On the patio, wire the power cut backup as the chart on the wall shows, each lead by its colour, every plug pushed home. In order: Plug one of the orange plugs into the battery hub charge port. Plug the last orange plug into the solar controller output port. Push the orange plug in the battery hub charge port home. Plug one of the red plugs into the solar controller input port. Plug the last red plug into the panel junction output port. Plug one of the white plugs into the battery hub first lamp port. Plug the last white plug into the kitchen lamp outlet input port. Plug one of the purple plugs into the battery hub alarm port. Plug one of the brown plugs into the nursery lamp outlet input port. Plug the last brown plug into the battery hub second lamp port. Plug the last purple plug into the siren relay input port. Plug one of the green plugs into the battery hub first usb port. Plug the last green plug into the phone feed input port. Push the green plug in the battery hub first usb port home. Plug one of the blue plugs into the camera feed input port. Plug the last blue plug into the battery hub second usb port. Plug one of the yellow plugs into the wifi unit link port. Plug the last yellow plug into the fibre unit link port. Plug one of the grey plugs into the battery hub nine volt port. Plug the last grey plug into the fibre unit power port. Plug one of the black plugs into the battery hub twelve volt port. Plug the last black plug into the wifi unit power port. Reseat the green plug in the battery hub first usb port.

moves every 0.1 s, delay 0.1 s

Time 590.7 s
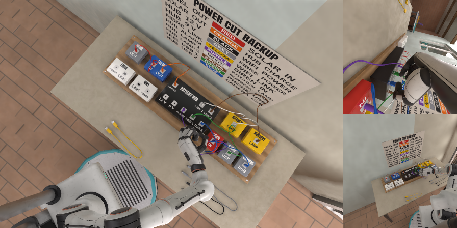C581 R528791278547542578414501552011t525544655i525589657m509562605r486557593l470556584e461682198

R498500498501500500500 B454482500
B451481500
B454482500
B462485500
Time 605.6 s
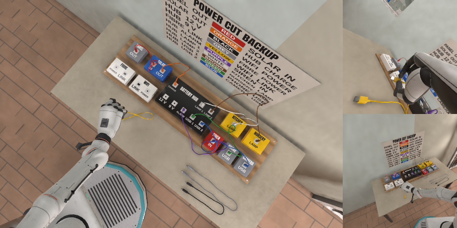C581 R432789304528588539498460592001t525550655i526581657m509564590r486561579l469559572e394663190

R507497510501493489500
R507498511501492489500
R507499512501491488500
R508500514501492488500
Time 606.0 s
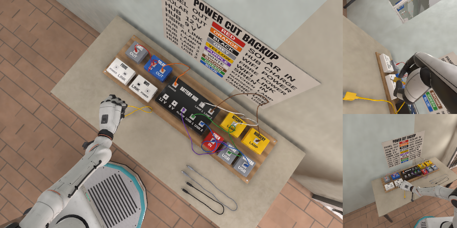C581 R435787309538582544480461590001t525550655i526581657m509564590r486561579l469559572e396665193

R508502514501492488500
R508502514501492488500
R509501515501492488500
R508501515501492488500
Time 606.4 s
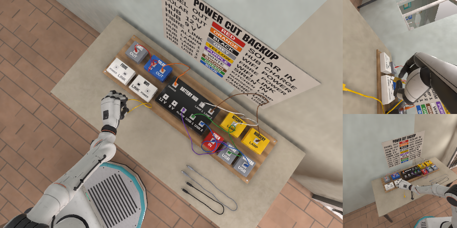C581 R439786316547573550462466586001t525550655i526581657m509564590r486561579l469559572e399667198

R507503514501493489500
R508503514502493489500
R509502515502492488500
R509502515501492488500
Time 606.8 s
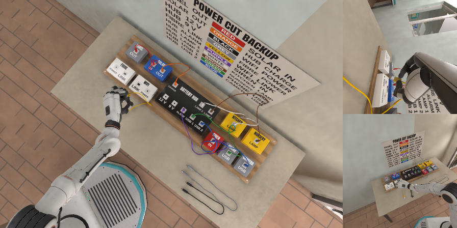C581 R443786323553563556447473580001t525550655i526581657m509564590r486561579l469559572e402671203

R509502516501492487500
R509503515502493487500
R509504515502493488500
R508505516502493489500
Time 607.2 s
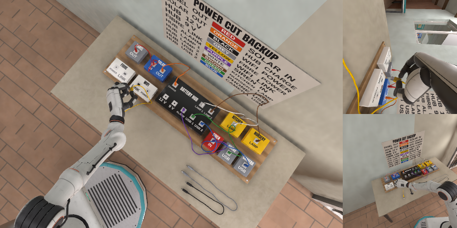C581 R448786330557552564434484573001t525550655i526581657m509564590r486561579l469559572e406675208

R508507515502493489500
R507509515502493489500
R507509514502494490500
R506508511501496493500
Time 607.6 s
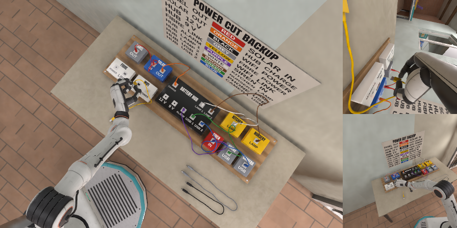C581 R451788338558540571424495565001t525550655i526581657m509564590r486561579l469559572e410681214

R504505506501497496500
R502503502t501508496i501492496m500500499
Rt501507497i501493497
R500501499500500500500t500505498i500496498
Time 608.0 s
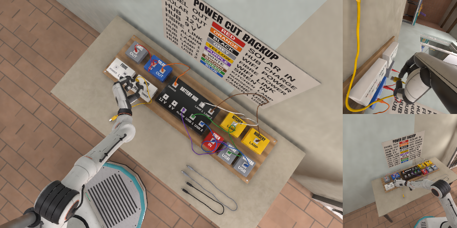C581 R453790342558535574421499562001t525550655i526581657m509564589r486561579l469559572e412685217

Ri501496498m500500501
hold
Rr500500501l500500501
hold
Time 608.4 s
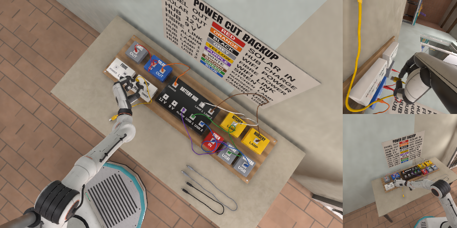C581 R453790342558535574421499562001t525550655i526581657m509564589r486561579l469559572e412685217

R499500498
hold
hold
hold
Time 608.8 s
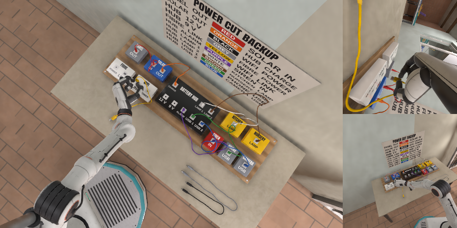C581 R453790341558535574421499562001t525550655i526581657m509564590r486561581l468559573e412684217

R500502499
R500504499
R500507499
R500509499500499499500
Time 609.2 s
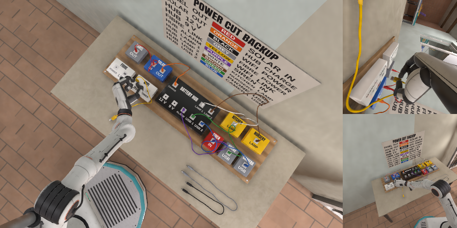C581 R453791341558535574421499562001t525550655i526581657m509564590r486561581l468559573e412685217

R500512499
R500513498
R500512498
R500510498501499500500
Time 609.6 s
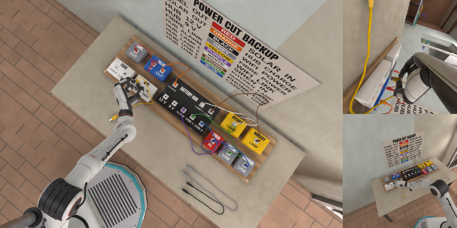C581 R453795341557535574421500561001t525550655i526581657m509564590r486561581l468559573e413687219

R500506499
R501505499
hold
hold
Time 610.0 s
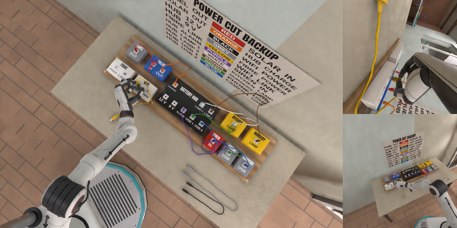C581 R453798341557534575420500560001t525550655i526581657m509564590r486561581l468559573e414689220

hold
R498500499
R497501499
R497501499
R498501499
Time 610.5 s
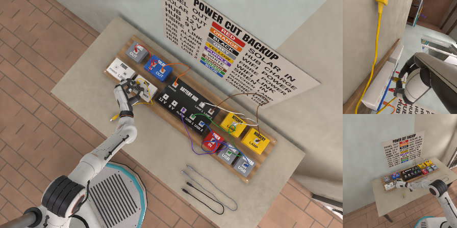C581 R452798341557534575420500560001t525550655i526581657m509564590r486561581l468559573e414689220

hold
hold
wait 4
R500502499
hold
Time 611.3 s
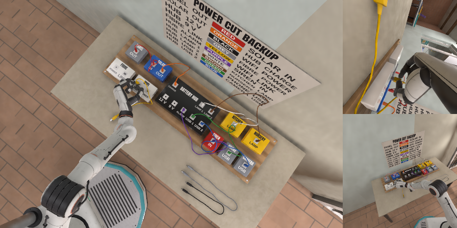C581 R452798341557534575420500560001t525550655i526581657m509564590r486561581l468559573e414689220

R501502499
hold
R500502499
hold
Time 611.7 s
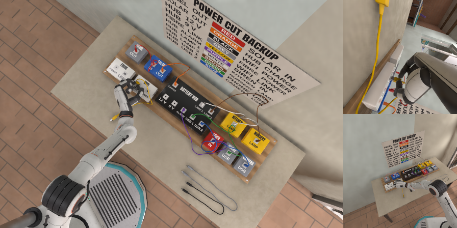C581 R452799341557534575420500560001t525550655i526581657m509564590r486561581l468559573e414690220

R500502500
hold
R500502499
hold
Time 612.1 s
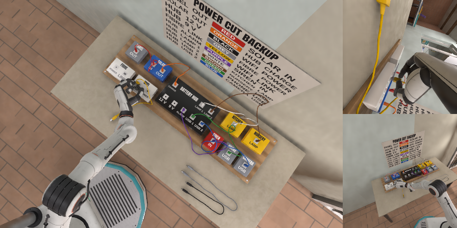C581 R452799341557534575420500560001t524550655i526581657m509564590r486561581l468559573e414690221

R500502499
hold
R500502500
R500503499
hold
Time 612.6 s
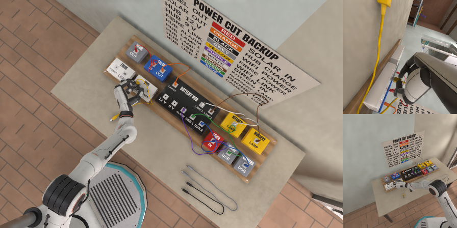C581 R452799341557534575420500560001t524550655i526581657m509564590r486561581l468559573e414690221

R500503499t502505498
Rr500500499
hold
R500502499
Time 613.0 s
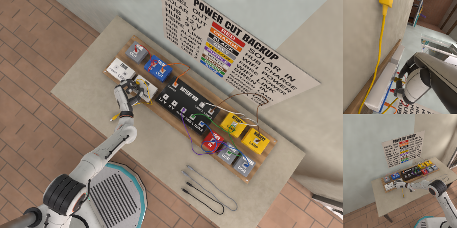C581 R452800341557534575420500560001t525550655i526581657m509564590r486561580l468559573e414691221

Rl501500500
R500502499
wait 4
Rt501506497i501494497m500500501
R500503499500500501500t501507497i501493496
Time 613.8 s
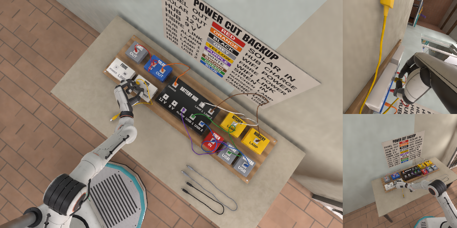C581 R452800341557534575420500560001t525551655i526581657m509564590r486561580l469559573e415691221

R500504499t501508497i501492496m500500499
R500505499500502501500
R500505499501503501500t502510495i502490495l500500499
R500504499501503500500t502512494i502488494
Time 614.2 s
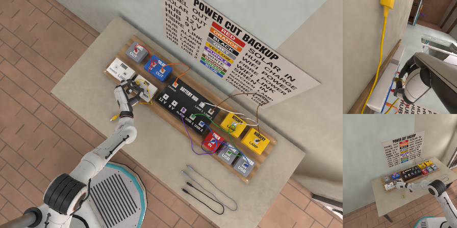C581 R452801341557535574421498562001t524551655i526581657m509564589r486561580l469559573e415691222

R500503499500501500500t503514493i503487493
R500503499500498500500t503516492i503486492l501500500
R501504499500496500500t503517492i503484491
R502505498500496500500
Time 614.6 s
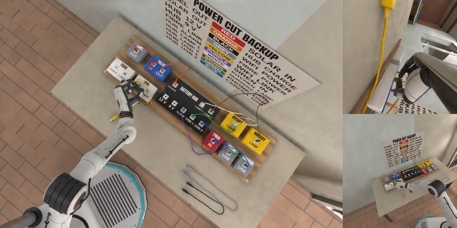C581 R452802341557534575421498561000t524551655i526581657m509564589r486561580l469559572e414692222

R501504498500497500500
R500504499
R500504499500501501500
R500505499
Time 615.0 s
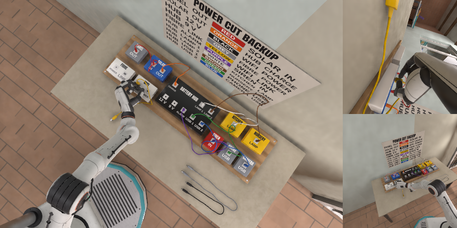C581 R452802341555534577419498559000t524551655i526581657m509564589r486561580l469559572e416692222

hold
hold
hold
hold
hold
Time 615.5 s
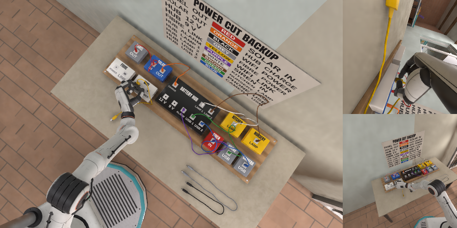C581 R452802341555534576420497559000t524551655i526581657m509564589r486561580l469559572e416693222

hold
hold
R500501499t504514493i503487493
R499501499t501506497i501494497
R500500500t500499500i500501500
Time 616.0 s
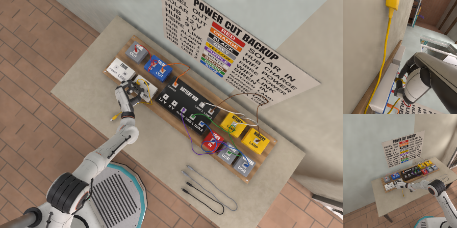C581 R452802341555534576420497559000t524551655i526580657m509564589r486561580l469559572e416693222

hold
R503499502t500498500i500503500
R504499504t500497500
R505499506t500495500i499506500m500500501r500500501l500500501
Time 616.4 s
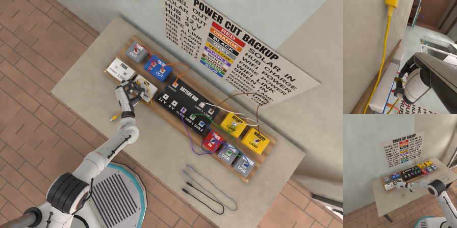C581 R453802342555535576420497559002t524550655i526582657m509564589r486561580l469559572e416693222

R504499505t500493500i498508500m500499507r500498506l500499502
R503500503t500494500m500497510r500498505l501497507
Rt501499500i500502500m500498511r500498509l501498504
Rt500501500m499500508l501498507
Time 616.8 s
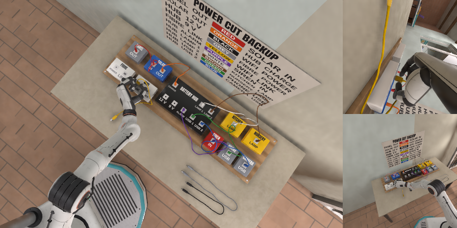C581 R455802344555535576420497559012t524543655i524590657m509561598r486559585l469557577e417694223

Rt500502500m499501505r500499507l501499506
Rt500505500i500497500m500500504l501499506
R500500499i500495500m500500502
R500499499i500494500
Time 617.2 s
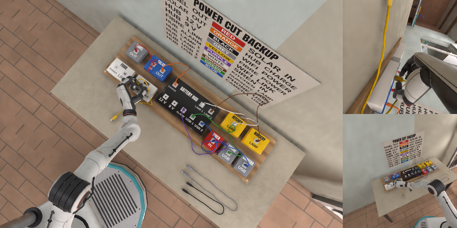C581 R455802343555535576420497559007t524547655i525588657m509561605r486557593l470555584e417694223

R500499498t500502500i501494500
R500499498t500502500i501494500
Rt500503499i500499499
Rt500502498i500496497l500500499
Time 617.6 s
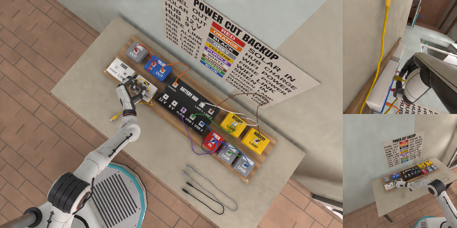C581 R455801343555535576420497559002t525549655i526583658m509561605r486557593l470555585e416693222

Rt501508495i502490494m500500496r500500497l500501497
Rt501513493i503485492r500500496l501500496
Rt501514493i503485492m500500495r500500496l501501496
Rt501515493i503485492m500500495r500500496l501501496
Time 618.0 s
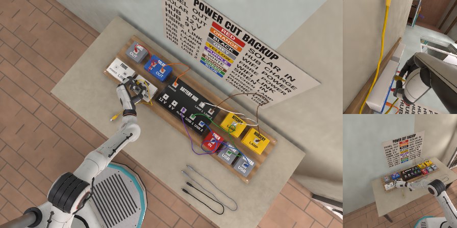C581 R455801343555535576420497559000t525550654i526581656m509562601r486557590l470556581e416693222

Rr500500496l501501497
Rt501514494m500500496r500501496l500501497
R500501499m500500496r500501496l500501497
R500504499
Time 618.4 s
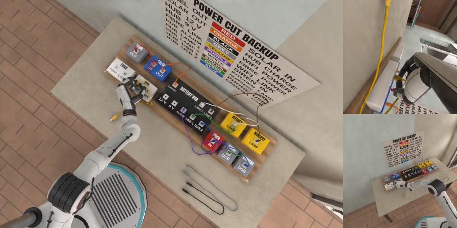C581 R455801343555534576420497559000t525551654i527582656m509562596r486558585l470558577e416693222

R500506499m500500496r499501496l500501497
R500509498
Rm500501497r499501497l500501498
R501508498
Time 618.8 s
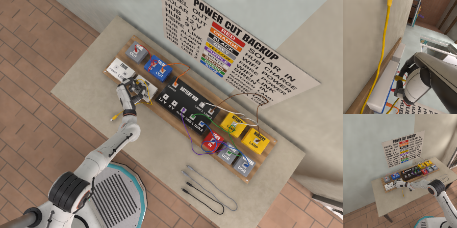C581 R454802344555534576420497559000t524551653i527582656m509562591r486559581l469559574e417694223

R501507498t503514494i502484492m500502498r500502498
R501508497
hold
R500507498
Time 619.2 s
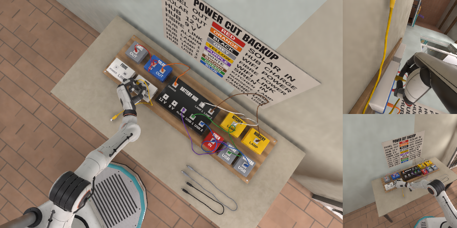C581 R455803343555534576420497559001t524551653i526582656m509564589r486560579l469559573e417694223

R500508498
hold
R500508498
R500509498
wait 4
R500501500500500500500t502507497i501492496
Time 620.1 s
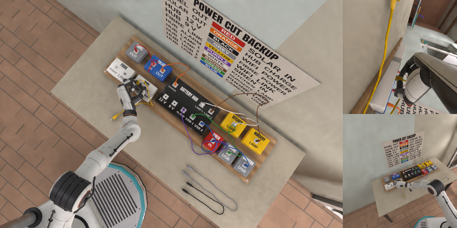C581 R455803343555534576420497559001t523551653i526582656m509564589r486560579l469559573e417695223

Rt501500500i500499500
Rt500499500i500501500
Rt500499500i500502500
Rt500499500i500502500
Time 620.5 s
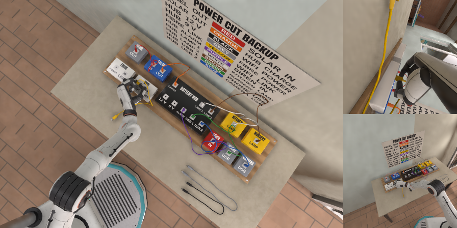C581 R455803343555535576420497559004t523549654i525583657m509564589r486560579l469559573e417694223

Rt500498500i500502500
Rt500494501i499506500m500498506r500500504l501498503
R500500499t501494501i499505500m500497510r500498505l501497505
Rt501497501m500497511r500496506l501497508
